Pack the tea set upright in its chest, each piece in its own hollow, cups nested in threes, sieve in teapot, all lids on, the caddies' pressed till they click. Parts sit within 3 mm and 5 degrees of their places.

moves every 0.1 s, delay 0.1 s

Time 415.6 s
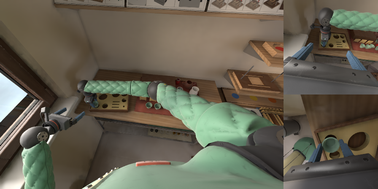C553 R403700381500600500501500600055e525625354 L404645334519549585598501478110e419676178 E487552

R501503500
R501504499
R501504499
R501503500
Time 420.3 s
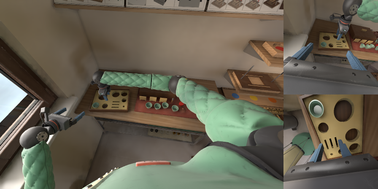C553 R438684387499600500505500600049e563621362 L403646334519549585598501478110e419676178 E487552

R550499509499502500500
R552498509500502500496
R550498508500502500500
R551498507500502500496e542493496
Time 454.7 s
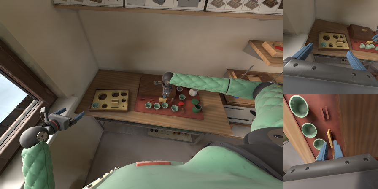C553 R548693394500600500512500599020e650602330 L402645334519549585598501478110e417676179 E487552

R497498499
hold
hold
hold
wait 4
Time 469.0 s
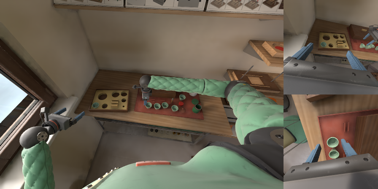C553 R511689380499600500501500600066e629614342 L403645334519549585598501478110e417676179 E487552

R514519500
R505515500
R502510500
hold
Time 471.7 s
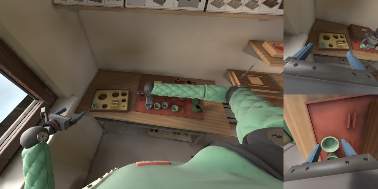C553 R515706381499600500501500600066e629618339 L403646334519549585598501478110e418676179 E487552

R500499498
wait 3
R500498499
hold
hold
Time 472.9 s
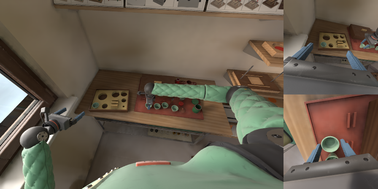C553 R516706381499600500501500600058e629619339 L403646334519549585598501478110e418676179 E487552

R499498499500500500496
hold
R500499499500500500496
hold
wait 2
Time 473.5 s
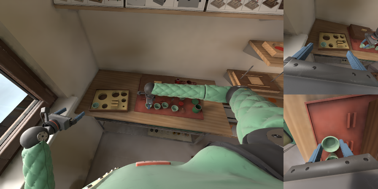C553 R516706381499600500501500600055e629619339 L403646334519549585598501478110e418676179 E487552

R500495499
R500491499
R499484499
R499477499
R497469499
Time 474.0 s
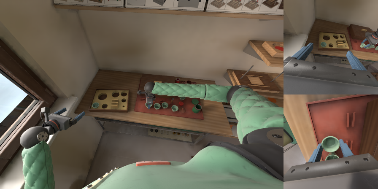C553 R516703381499600500501500600055e630617339 L403646334519549585598501478110e418676179 E487552

R492464500
R481466499
R469471499
R459479499e466504521
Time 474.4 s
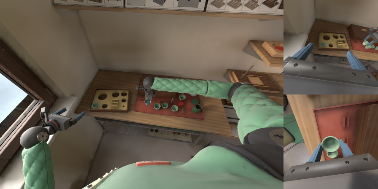C553 R512690381499600500501500600055e629614342 L403646334519549585598501478110e417676179 E487552

R454488499
R452495498
R453499497
R454499497
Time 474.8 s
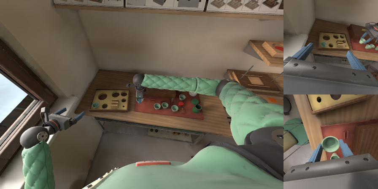C553 R495685381499600499501501600055e615617349 L403646334519549585598501478110e418676179 E487552

R455499497
R454499498
R454500499e454506512
R454499500
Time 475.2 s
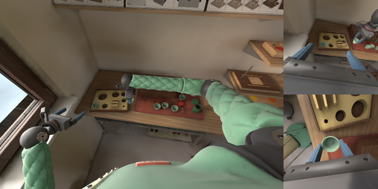C553 R473685380499600499501501600055e594622355 L403646334519549585598501478110e418676178 E487552

R454499500
R454498500
R454496500
R455496500501500500500
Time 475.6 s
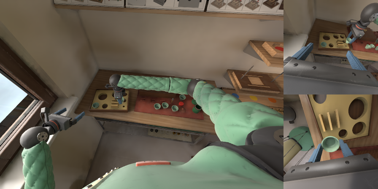C553 R457686381500600499501501600055e580624358 L403646334519549585598501478110e418676178 E487552

R456498499
R455498499
R454497499
R454497499e451496501
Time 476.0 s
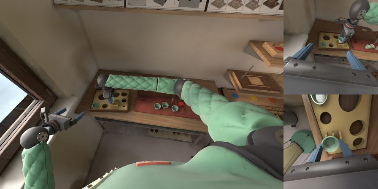C553 R438685381500600500501500600055e562625359 L403646334519549585598501478110e419676178 E487552

R455498500
R454498501
R454499500
R460503500
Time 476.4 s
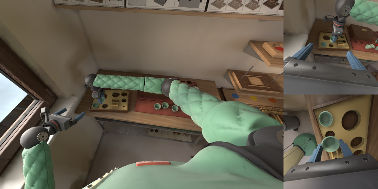C553 R419685381500600500501500600055e542624359 L403646334519549585598501478110e419676178 E487552

R467508499
R478514499
R489517498
R497515498
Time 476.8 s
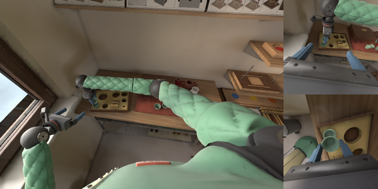C553 R404690382500600500501500600055e527624355 L404646334519549585598501478110e420676178 E487552

R500509499
hold
hold
hold
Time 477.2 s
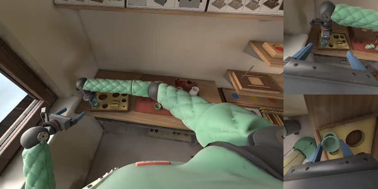C553 R404694381500600500501500600055e526625354 L404646334519549585598501478110e420676178 E487552

hold
hold
R502497500
hold
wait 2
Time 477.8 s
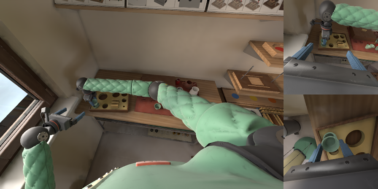C553 R404694382500600500501500600055e526625354 L404646334519549585598501478110e420676178 E487552

hold
hold
R502498499
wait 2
R502501498
R502504497
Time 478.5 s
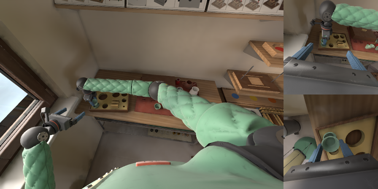C553 R404694382500600500501500600055e526625354 L404646334519549585598501478110e420676178 E487552

R502508497e496501499
R502508498
R503509499
R503509499
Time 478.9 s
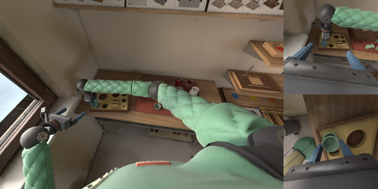C553 R404697381500600500501500600055e526626354 L404646334519549585598501478110e419676179 E487552

R502509499
R501506499
R501502499
hold
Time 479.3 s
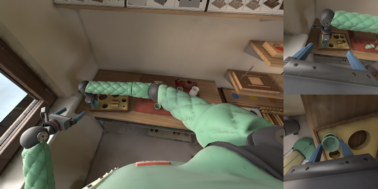C553 R405701381500600500501500600055e526627353 L404645334519549585598501478110e419676178 E487552

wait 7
R500499499
hold
R499500499
R500500500
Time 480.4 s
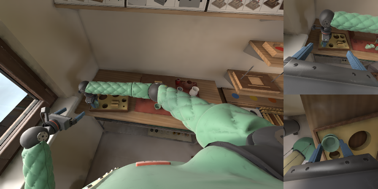C553 R404701381500600500501500600055e526627353 L404646334519549585598501478110e419676179 E487552

R500500499
R501500499
R501500499
R502500500
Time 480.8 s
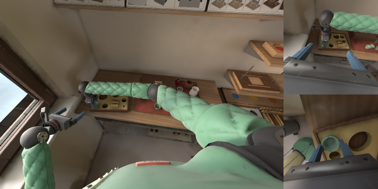C553 R404702381500600500501500600055e525627353 L404646334519549585598501478110e419676179 E487552

R501500499
R501499499
hold
hold
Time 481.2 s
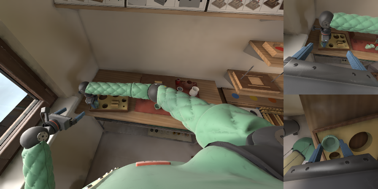C553 R404703381500600500501500600055e525628352 L404646334519549585598501478110e419676179 E487552

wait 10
R501499499500500500514
R501499499500500500507
hold
hold
R501498499500500500496
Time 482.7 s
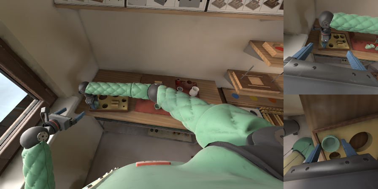C553 R404703381500600500501500600062e525628352 L404646334519549585598501478110e419676179 E487552

hold
hold
R502498500
hold
hold
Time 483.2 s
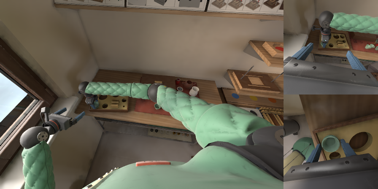C553 R404703381500600500501500600064e525628352 L404646334519549585598501478110e419676179 E487552

R501498499500500500503
hold
R501498499500500500496
hold
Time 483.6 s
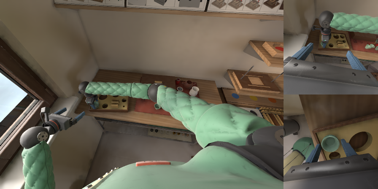C553 R404703381500600500501500600067e525628352 L404646334519549585598501478110e419676179 E487552

hold
R501495499
R501491499
R501483500
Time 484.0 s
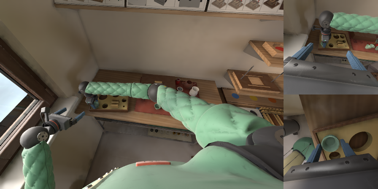C553 R404702381500600500501500600062e525627353 L404646334519549585598501478110e419676179 E487552

R502475500
R507466499
R515462498
R530467499
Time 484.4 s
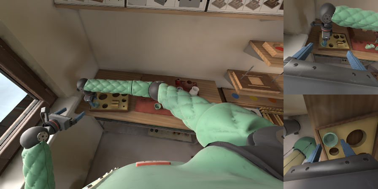C553 R406691381500600500501500600062e530624356 L404646334519549585598501478110e420676178 E487552

R543477499
R552488498e548500509
R554494497500500500504
R554499498
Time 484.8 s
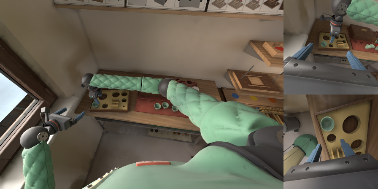C553 R422683380500600500501500600062e549624360 L404645334519549585598501478110e419676179 E487552

R554502498499500500500
R554500498
R555499498
R555498498e550495497
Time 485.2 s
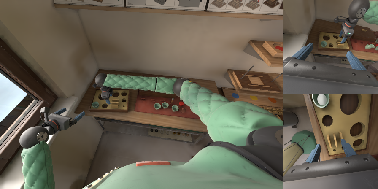C553 R444683380499600500501500600066e570625359 L403645334519549585598501478110e419676178 E487552

R555499499
R554498499
R553498498
R555498498500499500500
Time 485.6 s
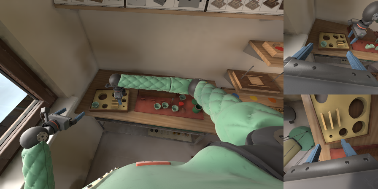C553 R463683379499600500501500600066e586623357 L403646334519549585598501478110e418676178 E487552

R557499498
R557499498
R555498498e547486487
R553498497
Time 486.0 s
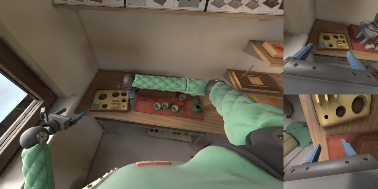C553 R488683379499600500500500600066e612618350 L403646334519549585598501478110e418676178 E487552

R555499497
R554500497
R554500499
R554500499
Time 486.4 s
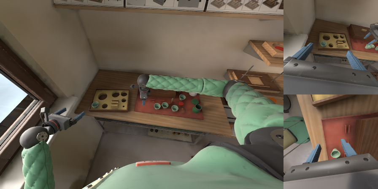C553 R507683378499600500500500600066e627614344 L403646334519549585598501478110e418676179 E487552

R551502497499500500500
R546509498
R537516499
R521522498e510498492
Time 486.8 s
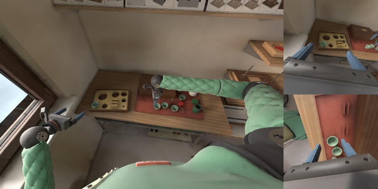C553 R530686378499600499500501600066e645606333 L402645334519549585598501478110e417676179 E487552

R509524498
R501518499
R499510500
R499504499
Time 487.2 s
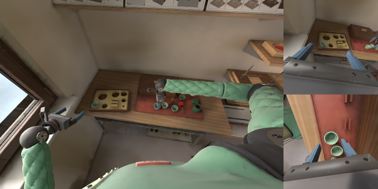C553 R534694378499600499500501600066e646607332 L402645335519549585598501478110e417676179 E487552

hold
hold
hold
hold
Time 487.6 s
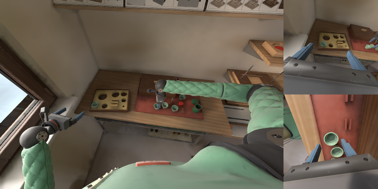C553 R534695378499600499500501600066e646608331 L402645334519549585598501478110e417676179 E487552

hold
R498498499
R497499499
hold
hold
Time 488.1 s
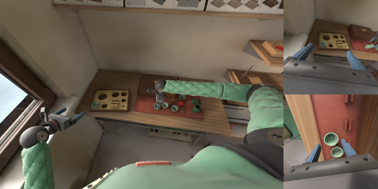C553 R533696378499600499500501600066e645608332 L402645334519549585598501478110e417676179 E487552

hold
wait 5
R500507499
R500517500501500499500
R499523499
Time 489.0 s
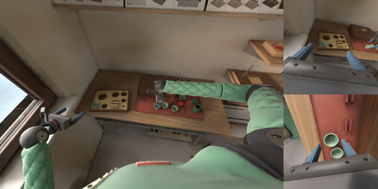C553 R533698378499600499500501600066e645608332 L402645335519549585598501478110e417676179 E487552

R498522499
R499514499
hold
hold
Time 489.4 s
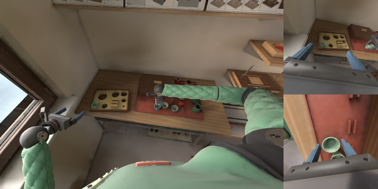C553 R533706378500600500500500600066e643612331 L402645334519549585598501478110e417676179 E487552

hold
hold
R499498499500500500496
hold
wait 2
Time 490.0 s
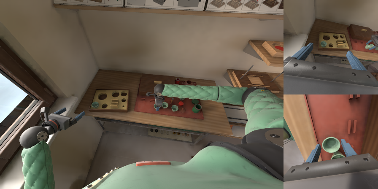C553 R533705378500600500500500600062e643612331 L402645335519549585598501478110e417676179 E487552

R500499499500500500496
hold
R500498499500500500496
hold
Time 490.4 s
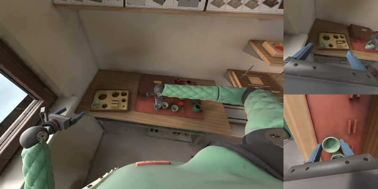C553 R533706378500600500500500600055e643612331 L402645334519549585598501478110e417676179 E487552

R499498499501500500496
hold
hold
hold
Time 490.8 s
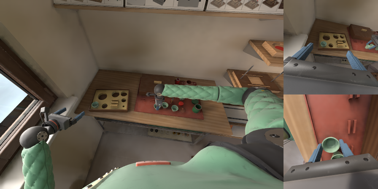C553 R533705378500600500500500600055e643612331 L402645334519549585598501478110e417676179 E487552

R500496499
R500492499
R500484499
R499477498
R498469499
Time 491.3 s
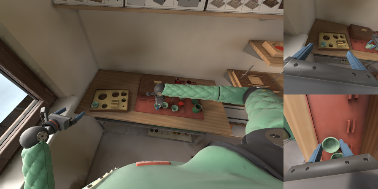C553 R533703378500600500500500600055e644611331 L402645334519549585598501478110e417676179 E487552

R494464499
R484463500
R473467500e483497518
R463477502
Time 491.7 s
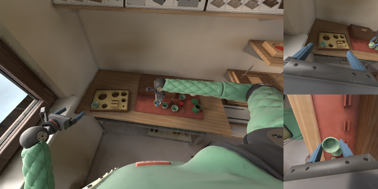C553 R529688378499600501500499600055e642607335 L402645335519549585598501478110e417676179 E487552

R457486502
R453493501
R454497500
R453499499
